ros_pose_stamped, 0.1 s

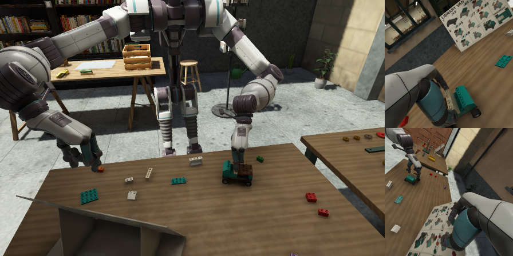R 766 -428 319, 0 0 -100, 52 86 0, 26, tips 22 26 153, 22 90 155, 9 54 92. L 631 118 92, 3 2 -100, -90 43 -2, 41, tips 21 -16 153, 21 -98 155, 9 -56 79. Base. Camera 1313 -267 723, -83 23 -52, 27 96 -1
right_pose: {position: {x: 0.7662, y: -0.4275, z: 0.3189}, orientation: {x: 0.267, y: 0.964, z: -0.002, w: 0.000}}
right_gripper: {position: 0.0260}
right_thumb: {thumb_x: 0.0218, thumb_y: 0.0257, thumb_z: 0.1532}
right_index: {index_x: 0.0222, index_y: 0.0899, index_z: 0.1547}
right_middle: {middle_x: 0.0089, middle_y: 0.0543, middle_z: 0.0924}
left_pose: {position: {x: 0.6311, y: 0.1178, z: 0.0919}, orientation: {x: -0.535, y: 0.845, z: -0.002, w: 0.018}}
left_gripper: {position: 0.0408}
left_thumb: {thumb_x: 0.0210, thumb_y: -0.0160, thumb_z: 0.1529}
left_index: {index_x: 0.0213, index_y: -0.0981, index_z: 0.1546}
left_middle: {middle_x: 0.0089, middle_y: -0.0563, middle_z: 0.0789}
base: {forward: 0.0000, left: 0.0000, turn_left: 0.000}

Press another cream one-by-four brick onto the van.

right_pose: {position: {x: 0.7662, y: -0.4276, z: 0.3182}, orientation: {x: 0.267, y: 0.964, z: -0.002, w: 0.000}}
right_gripper: {position: 0.0255}
right_thumb: {thumb_x: 0.0218, thumb_y: 0.0258, thumb_z: 0.1532}
right_index: {index_x: 0.0222, index_y: 0.0896, index_z: 0.1547}
right_middle: {middle_x: 0.0089, middle_y: 0.0539, middle_z: 0.0918}
left_pose: {position: {x: 0.6303, y: 0.1189, z: 0.1052}, orientation: {x: -0.539, y: 0.842, z: -0.004, w: 0.017}}
left_gripper: {position: 0.0401}
left_thumb: {thumb_x: 0.0215, thumb_y: -0.0185, thumb_z: 0.1529}
left_index: {index_x: 0.0217, index_y: -0.0967, index_z: 0.1546}
left_middle: {middle_x: 0.0089, middle_y: -0.0553, middle_z: 0.0859}
base: {forward: -0.0001, left: 0.0000, turn_left: 0.000}
